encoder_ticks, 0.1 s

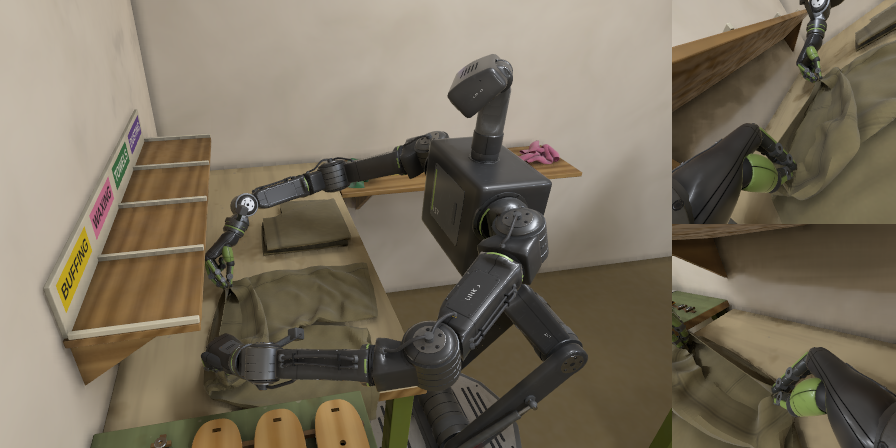R joints 63 32 -64 59 96 -47 14, 642 -133 48, -16 61 -78, 98 17 -8, 0, tips 14 39 126, 24 48 125, 7 52 128, -10 43 56, -22 42 51. L joints 71 38 -82 61 125 -38 -59, 642 165 46, 18 -26 -95, -54 78 -32, 0, tips 14 -42 124, 24 -47 125, 6 -48 125, -10 -43 56, -22 -42 51. Torso joints 383. Base. Camera 563 908 844, -18 -84 -52, -98 21 1
2767,2414,1320,2717,3137,1511,2209,0,14,39,126,24,48,125,7,52,128,-10,43,56,-22,42,51,2856,2484,1111,2745,3472,1620,1373,0,14,-42,124,24,-47,125,6,-48,125,-10,-43,56,-22,-42,51,383,0,0,2048

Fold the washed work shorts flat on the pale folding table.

2770,2400,1318,2688,3136,1504,2197,0,20,82,101,17,30,115,3,28,112,-10,43,56,-21,41,51,2846,2467,1118,2715,3473,1613,1356,0,21,-81,101,16,-28,115,4,-30,113,-10,-43,56,-21,-41,51,383,0,0,2048
